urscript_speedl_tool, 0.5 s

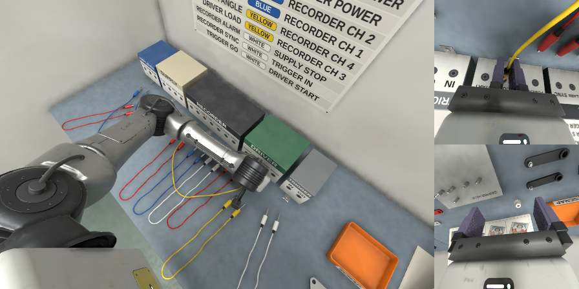R 437 554 -280, 0 100 0, -64 0 76, 94. L 132 642 216, 26 93 26, -71 0 70, 13. Base. Head 50 62. Camera 1511, 0 88 47, 100 0 0

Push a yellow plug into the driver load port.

speedl(in_tool([0.000, 0.000, 0.000, 0.00, 0.00, 0.00]), a=5) # right
rq_move(0) # right
speedl(in_tool([-0.011, -0.001, 0.004, 0.00, 0.00, 0.00]), a=5) # left
rq_move(254) # left
set_base([0.000, 0.000, 0.000])
set_head([0.00, 0.00])
